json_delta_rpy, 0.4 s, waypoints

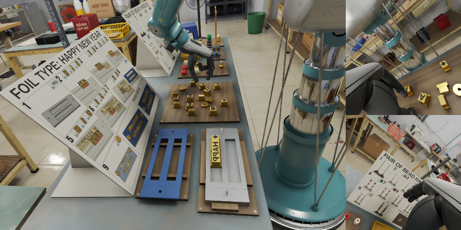R 464 -89 320, 0 0 -100, 100 0 0, 96, tips 15 -12 123, 21 106 124, 4 106 125. L 374 176 59, -1 -1 -100, 83 55 -1, 13, tips 15 -27 124, 15 -67 126, 6 -43 74. Base. Camera 170 822 379, 38 -73 -56, -92 -38 -13

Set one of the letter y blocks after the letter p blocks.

{"right": {"position": {"x": -0.1, "y": 0.1, "z": 0.1}, "rotation": {"roll": 0.1, "pitch": 0.0, "yaw": 0.0}}, "left": {"position": {"x": 8.8, "y": -21.5, "z": -7.1}, "rotation": {"roll": 0.3, "pitch": -0.2, "yaw": -11.1}, "grip": 0.13, "thumb": {"thumb_x": 0.1, "thumb_y": 0.1, "thumb_z": 0.0}, "index": {"index_x": -0.9, "index_y": -0.6, "index_z": 0.0}, "middle": {"middle_x": -0.1, "middle_y": 0.0, "middle_z": 0.1}}, "base": {"forward": -0.6, "left": -0.3, "turn_left": 0.0}}
